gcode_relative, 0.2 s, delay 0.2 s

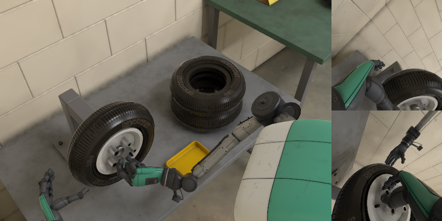R 584 -48 227, 99 -16 0, 16 97 15, 13, tips 15 32 125, 23 59 126, 6 61 125, -10 42 56, -22 42 51. L 647 126 274, 19 -98 -1, -98 -19 1, 96, tips 15 21 118, 21 -115 119, 4 -115 120, -13 -116 117, -28 -113 96. Base. Camera 25 358 1208, 45 -50 -74, -77 -64 -4

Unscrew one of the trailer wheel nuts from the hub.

T1 G91 G1 X0.2 Y0.0 Z0.1 A24.6 B-3.8 C-1.1 S29.7
T1 M100 (thumb) -0.1 -6.9 -1.0
T1 M100 (index) 0.3 10.3 -0.8
T1 M100 (middle) 0.0 6.0 -0.2
T1 M100 (ring) 0.1 -3.2 3.2
T1 M100 (little) -0.4 -1.0 1.1
